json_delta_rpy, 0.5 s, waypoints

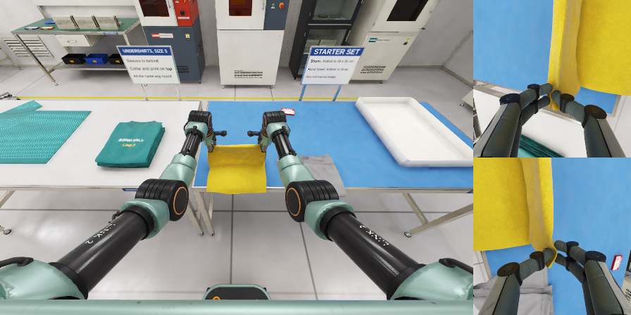R 730 -122 157, 38 5 -92, 93 0 38, 0, tips 0 -7 143, 12 11 146, -12 10 146. L 730 119 157, 37 -5 -93, -93 0 -37, 0, tips 0 7 143, 12 -7 145, -12 -10 146. Base. Head 0 50. Camera 133 0 781, 64 0 -77, 0 -100 0

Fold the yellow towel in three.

{"right": {"position": {"x": -6.7, "y": -0.4, "z": -4.2}, "thumb": {"thumb_x": 0.0, "thumb_y": 14.7, "thumb_z": -8.1}, "index": {"index_x": 0.0, "index_y": -16.2, "index_z": -8.0}, "middle": {"middle_x": 0.0, "middle_y": -15.0, "middle_z": -7.2}}, "left": {"position": {"x": -7.1, "y": 0.6, "z": -3.1}, "rotation": {"roll": 0.0, "pitch": 0.0, "yaw": 0.2}, "thumb": {"thumb_x": 0.0, "thumb_y": -16.2, "thumb_z": -8.9}, "index": {"index_x": 0.0, "index_y": 12.4, "index_z": -5.9}, "middle": {"middle_x": 0.0, "middle_y": 15.1, "middle_z": -7.1}}, "base": {"forward": 0.1, "left": -0.4, "turn_left": 0.0}}
